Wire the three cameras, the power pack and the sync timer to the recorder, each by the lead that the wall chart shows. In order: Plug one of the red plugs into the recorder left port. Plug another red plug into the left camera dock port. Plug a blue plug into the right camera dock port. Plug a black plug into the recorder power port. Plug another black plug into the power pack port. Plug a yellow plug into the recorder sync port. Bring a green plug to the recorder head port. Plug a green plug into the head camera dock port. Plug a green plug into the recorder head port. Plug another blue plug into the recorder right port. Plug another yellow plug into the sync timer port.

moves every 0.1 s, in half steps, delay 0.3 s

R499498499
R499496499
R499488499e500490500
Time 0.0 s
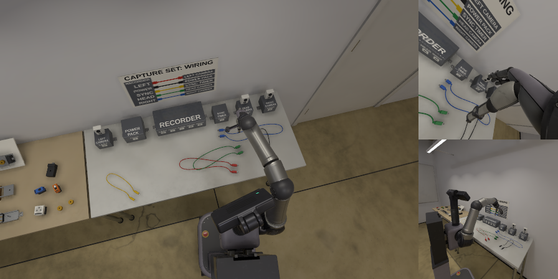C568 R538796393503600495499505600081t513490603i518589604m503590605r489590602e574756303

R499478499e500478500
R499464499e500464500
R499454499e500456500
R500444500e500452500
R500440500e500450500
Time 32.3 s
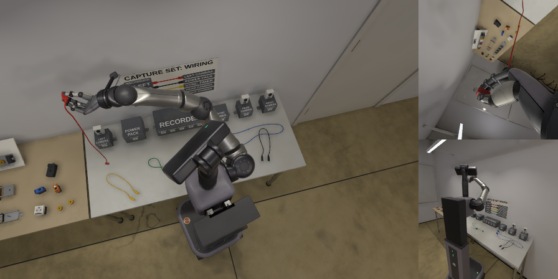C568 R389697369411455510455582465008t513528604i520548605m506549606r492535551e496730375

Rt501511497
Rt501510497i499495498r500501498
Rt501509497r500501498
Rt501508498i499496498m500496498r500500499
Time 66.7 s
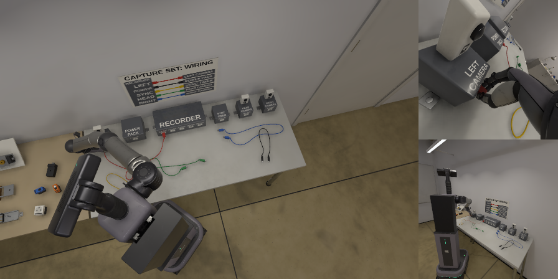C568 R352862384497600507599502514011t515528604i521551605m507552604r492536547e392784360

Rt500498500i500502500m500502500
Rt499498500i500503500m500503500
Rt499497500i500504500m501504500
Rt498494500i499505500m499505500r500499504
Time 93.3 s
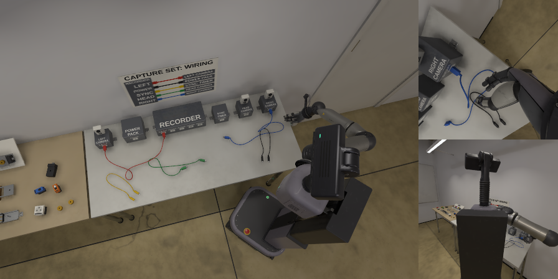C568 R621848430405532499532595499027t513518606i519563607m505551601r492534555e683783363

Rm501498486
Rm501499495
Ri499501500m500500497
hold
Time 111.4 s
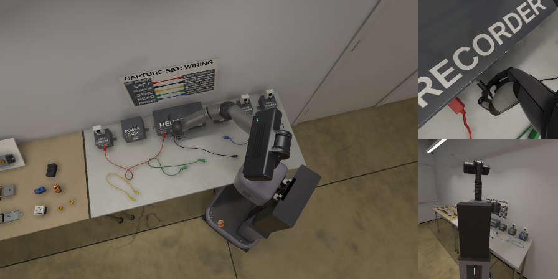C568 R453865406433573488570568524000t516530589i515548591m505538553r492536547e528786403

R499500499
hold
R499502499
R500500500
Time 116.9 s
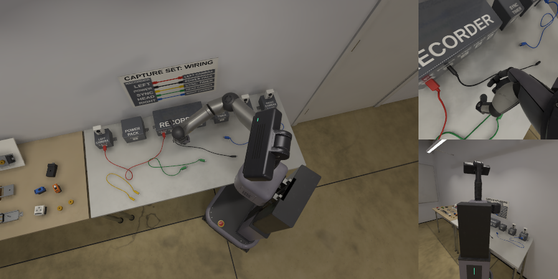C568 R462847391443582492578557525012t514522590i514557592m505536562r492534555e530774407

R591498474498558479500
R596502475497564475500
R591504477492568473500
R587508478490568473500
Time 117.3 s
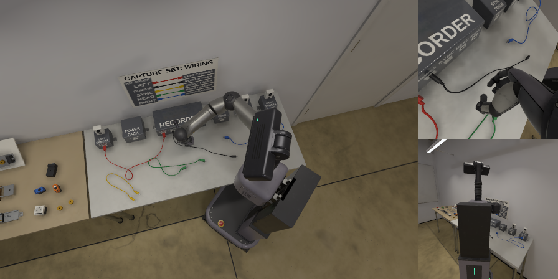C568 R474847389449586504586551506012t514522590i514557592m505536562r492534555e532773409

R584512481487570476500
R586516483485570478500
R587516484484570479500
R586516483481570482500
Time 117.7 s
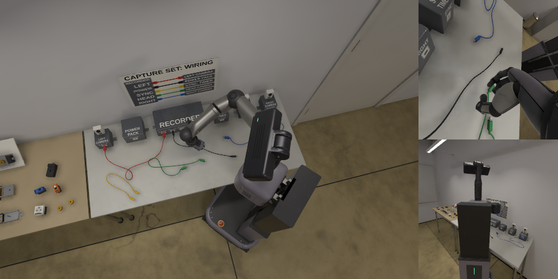C568 R491848386468593517587536467012t514522590i514557592m505536562r492534555e538775413

R585516484481570485500
R585520484481570488500e597522526
R583524485480570489500
R586528485479570493500
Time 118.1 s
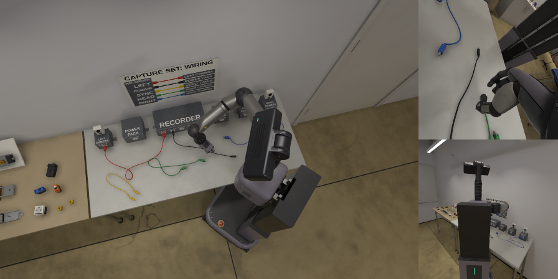C568 R507852383486598517568522430012t514522590i514557592m505536562r492534555e550778418

R589534482480568498500
R590540481486568500500
R586544480492564503500
R570546484496548502500
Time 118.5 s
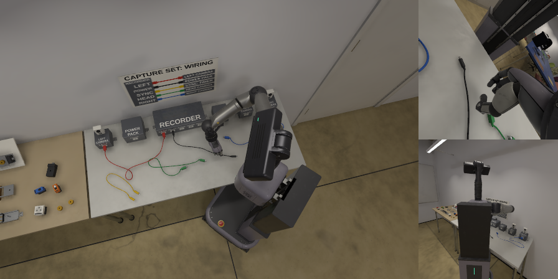C568 R524857380496600509532509406012t514522590i514557592m505536562r492534555e569781421

R553542487499530501500
R530528492499514501500
hold
hold
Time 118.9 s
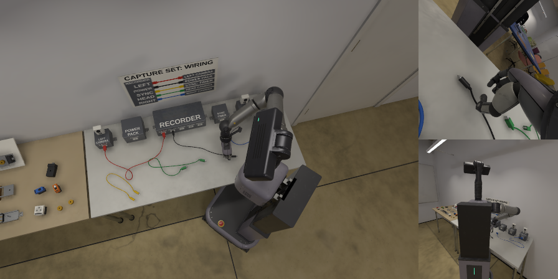C568 R538865377498600506501506400012t514522590i514557592m505536562r492534555e585781421

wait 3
R499500499
hold
hold
R507514501
R516528504501502499500
R517540502
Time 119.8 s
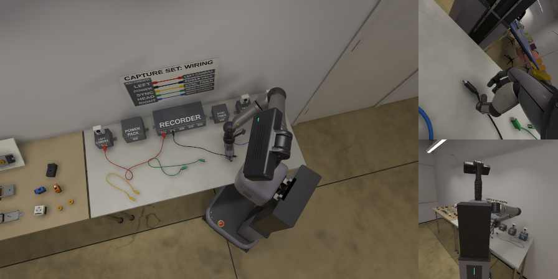C568 R539867377497600505499505400012t514522590i514557592m505536562r492534555e586782420

R510540501
R503534500
R499524499
R499512499
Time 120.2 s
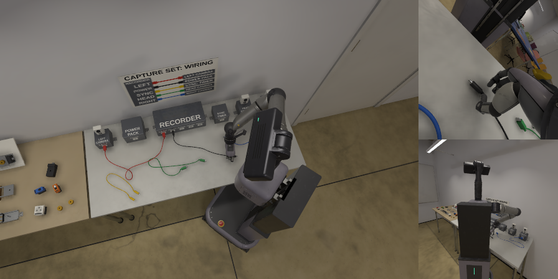C568 R542872377498600506498506400012t514522590i514557592m505536562r492534555e586784420

hold
hold
Rt500504500i500497501
Rt500505500i500496501
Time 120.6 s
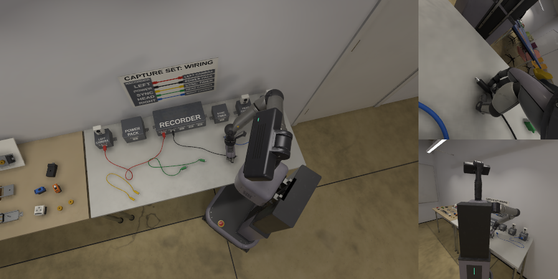C568 R542875377498600506498505400012t514522590i514556591m505536562r492534555e584785420

hold
Ri500496501
R499502501i500496501
Rt500502500
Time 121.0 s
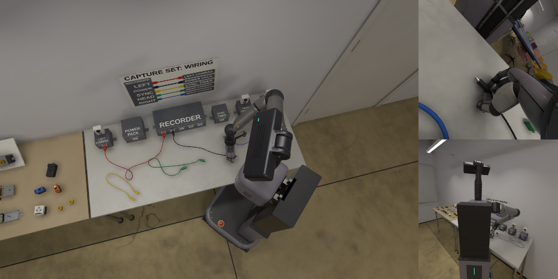C568 R542875377498600506498505400006t514526590i515553591m505536562r492534555e584785420

R499500501t500502501i500496501
R500496500t500501499i500498499
R500488500t501508496i502492496m500500498r500500498
R497466497t502515491i503487491m500500497
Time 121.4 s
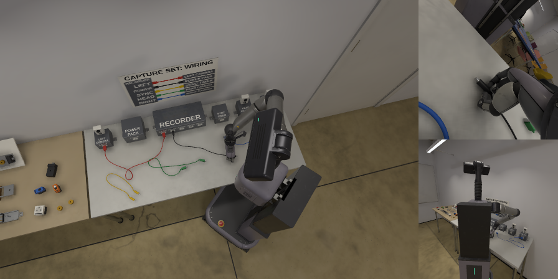C568 R542875377498600506498505400003t515527590i515549591m505536562r492534555e584785420

R496442496t502516491i503486491r500500497
R497422494t503517491i503485491m500500497
R500416494t502515492r500500498
R500426497t502515493i503485491m500500497r500500498
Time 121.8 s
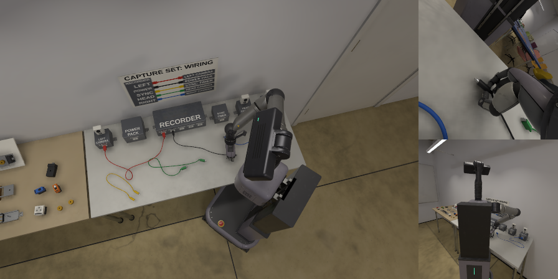C568 R542870377498600506498506400000t515530588i516547590m505536560r492534553e586782420

R501442499r500500498
R500466500
Rt503515492m500500497r500501498
hold
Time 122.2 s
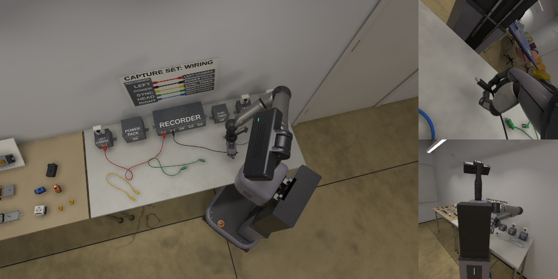C568 R542857377497600506498506400000t514531589i516546590m506536556r492534550e592777420

hold
hold
Ri503485490m500501499r500501499 B504506500
B512515500
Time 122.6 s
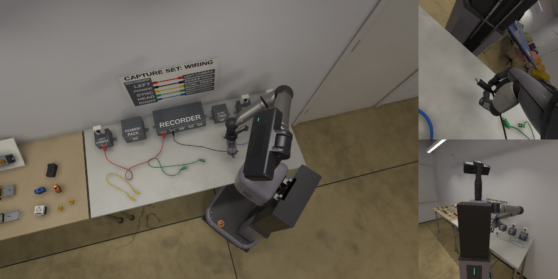C568 R542856377498600506498506400000t514531589i516546590m506536554r492535548e593776420

B522526500
B530535500
B536543500
B539548500
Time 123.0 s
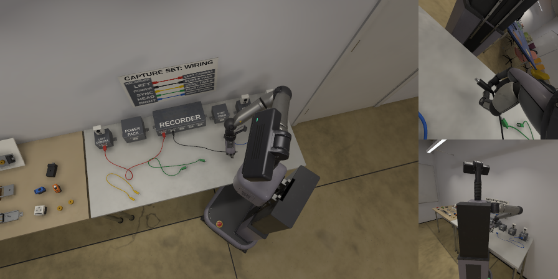C568 R536855375497600506498506400000t514531589i516546590m506537553r492536547e586776418

B540549500
B539548500
B536544500
B531538500
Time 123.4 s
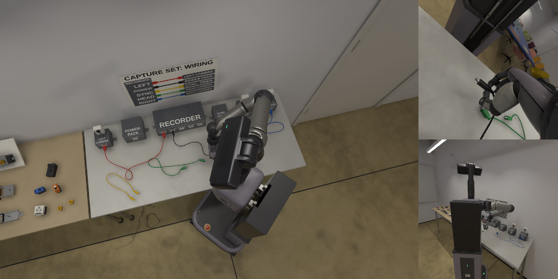C568 R511856369498600506498506400000t514531589i516546590m506537553r492536547e562776411

B524529500
B516518500
B507508500
hold
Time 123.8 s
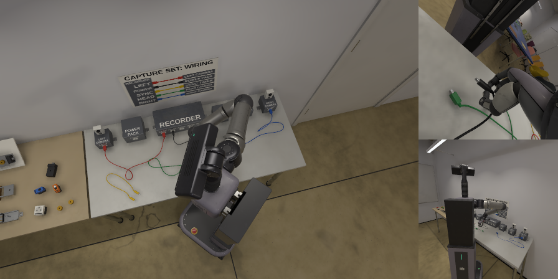C568 R490856363498600506498506400000t514531589i516546590m506537553r492536547e542776406

hold
hold
hold
hold
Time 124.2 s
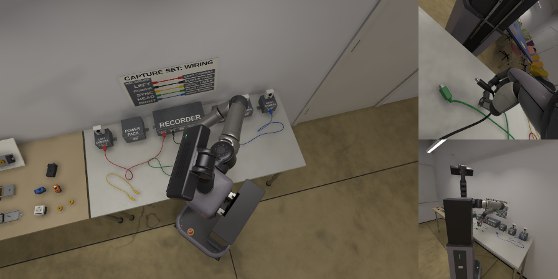C568 R488856363498600506498506400000t514531589i516546590m506537553r492536547e540776405

hold
hold
R473488502500488500500
R442476506501476499500
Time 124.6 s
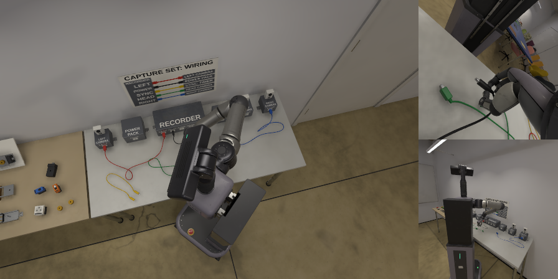C568 R488856363498600506498506400000t514531589i516546590m506537553r492536547e539776405

R410470508507460498500
R393474508513448498500
R388484507518440501500
R390492505524436504500
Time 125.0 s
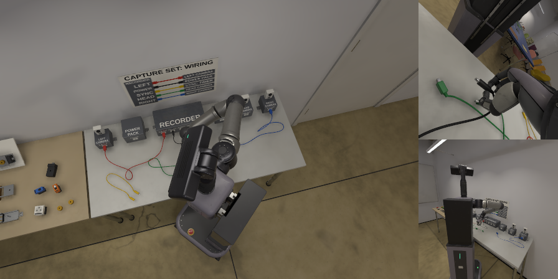C568 R480853364497600506510507401000t514531589i516546590m506537553r492536547e530777407

R395498505526436508500t504515493r500501499
R395502505526436511500
R397504507524436512500e389500463
R398506508524434515500e403502460
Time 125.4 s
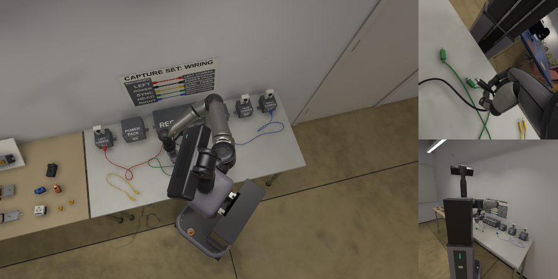C568 R460851366491598517546519413000t514531589i516546590m506537553r492536547e504776406

R403508506523434519500
R404512505520434522500
R404516505519436524500
R403520509518436525500
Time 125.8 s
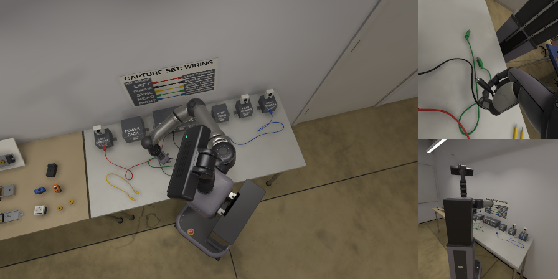C568 R440852368474594524573535441000t515531589i516546590m506537553r492537547e486777399

R404524513515436528500t502515492i503485490
R406528520511436529500t501514492i503487492
R411532526508438530500t501514491
R419538530506444528500t501515491i503486491
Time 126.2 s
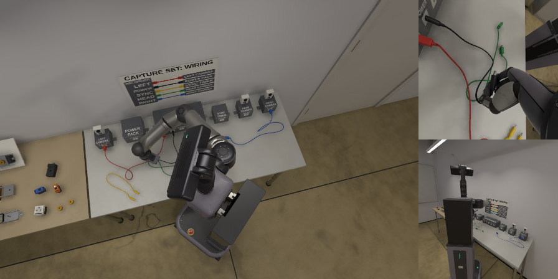C568 R422855369452586518583551477000t516534588i517542589m506537553r492537547e475777392

R433538530503458525500t501516490
R448532525502474521500t502516489i504485489
R471520516t502517489
R487508507500496506500
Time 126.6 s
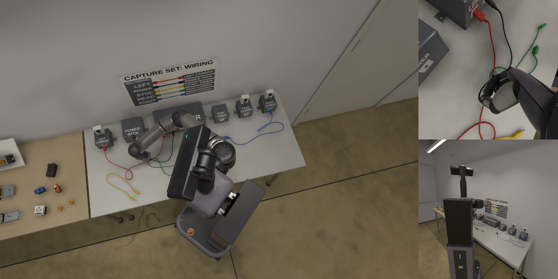C568 R406861374435576502576564507000t516535590i516542590m506537553r492537547e472780388

R499502501i504484488
Rt502517488
hold
hold
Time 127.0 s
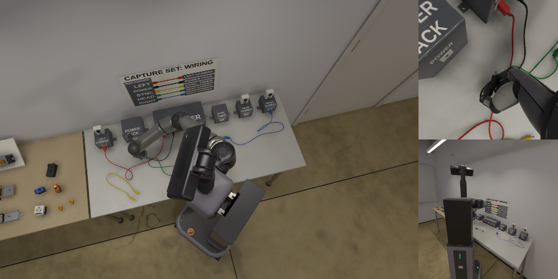C568 R402863376432573498572568511000t516535590i516542591m506537553r492537547e472782387

hold
hold
hold
R503498497
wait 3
R498476496500486494500
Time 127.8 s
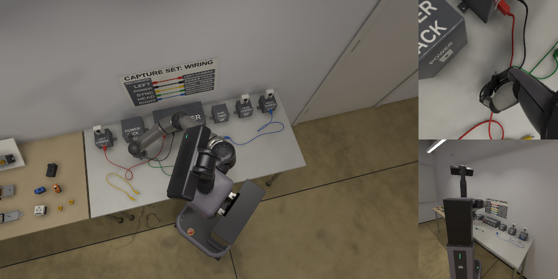C568 R402863376431573498572568511000t516535590i516542591m506537553r492537547e472782387

R496454493500470489500
R493440490502450480500
R491446492504438476500
R490458493508432472500
R489470495511430471500
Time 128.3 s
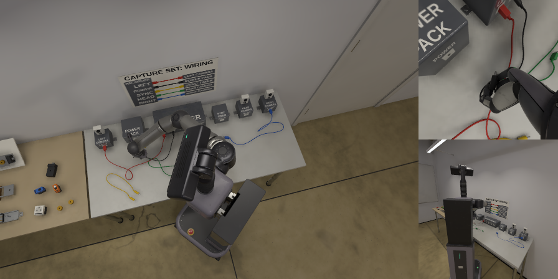C568 R401859375435575491573565518000t516535590i516542591m506537553r492537547e471779388

R489478497514428474500
R489484497515428476500
R489490497518428478500
R489494497522428480500
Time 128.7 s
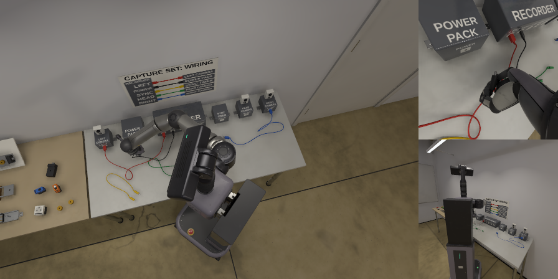C568 R398852373456586472569552551000t516535590i516542591m506537553r492537547e467775384

R490500496522428483500
R490504496524428487500
R491508497524428490500
R491512497525428491500
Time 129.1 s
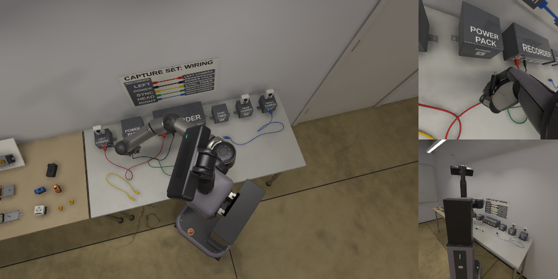C568 R396851372482593469545536582000t516535590i516542591m506537553r492537547e462774378

R491516497525428494500
R490522496524426498500
R493526496521426501500
R494528497520426502500
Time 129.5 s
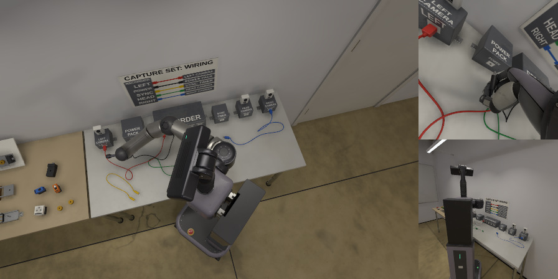C568 R394853370500598479506521598000t516535590i516542591m506537553r492537547e460772375

R496534499514428503500e507508513
R496540499510430501500e512516517
R499546499504444498500e509524511
R500546497501462499500
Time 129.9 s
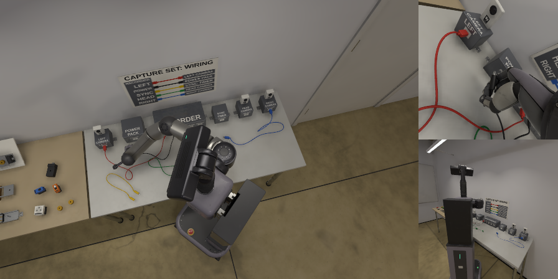C568 R394858368506600494462508592000t516535590i516542591m506537553r492537547e461772376

R500544497500480500500
R500542497
R501538499
R501532499
